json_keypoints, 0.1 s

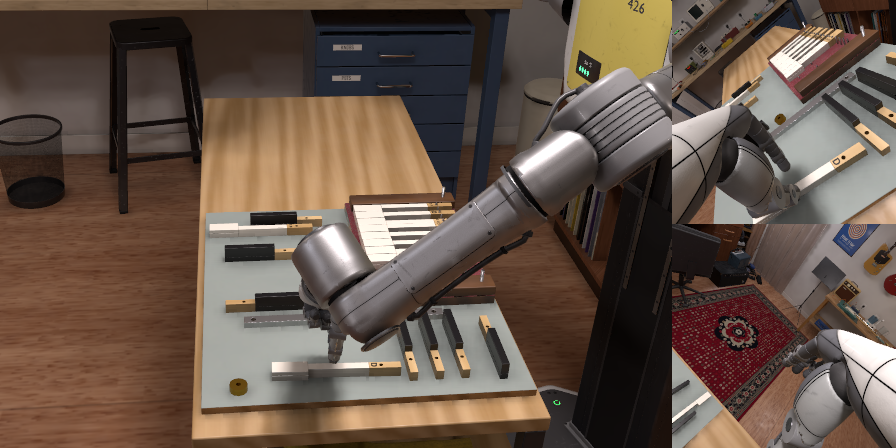R 595 -317 503, 0 0 -100, 100 0 0, 104, tips 9 -10 133, 25 112 135, 7 113 135, -11 113 131. L 672 196 67, 0 -1 -100, 30 95 -1, 9, tips 16 -33 134, 16 -68 136, 7 -47 80, -11 -43 71. Camera 1038 1061 810, -33 -79 -51, -93 37 3
{"right": {"points": [595.2, -317.7, 622.6, 533.1, -317.5, 502.8, 656.8, -317.5, 502.5], "thumb": [8.8, -9.9, 133.1], "index": [24.9, 112.2, 134.9], "middle": [6.5, 112.7, 135.3], "ring": [-11.4, 113.1, 131.3]}, "left": {"points": [672.4, 196.7, 186.7, 676.6, 209.6, 66.6, 668.0, 182.0, 66.8], "thumb": [15.6, -32.6, 134.4], "index": [16.4, -68.3, 135.8], "middle": [6.9, -47.1, 79.8], "ring": [-10.9, -43.4, 71.3]}}

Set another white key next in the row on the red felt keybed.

{"right": {"points": [595.2, -317.4, 622.7, 533.2, -317.4, 502.8, 656.9, -317.3, 502.6]}, "left": {"points": [671.8, 195.6, 179.8, 676.2, 208.6, 59.7, 667.7, 181.6, 59.8], "thumb": [15.5, -33.3, 134.4], "index": [16.2, -68.1, 135.8], "middle": [6.9, -47.2, 79.9], "ring": [-11.0, -43.4, 71.4]}}
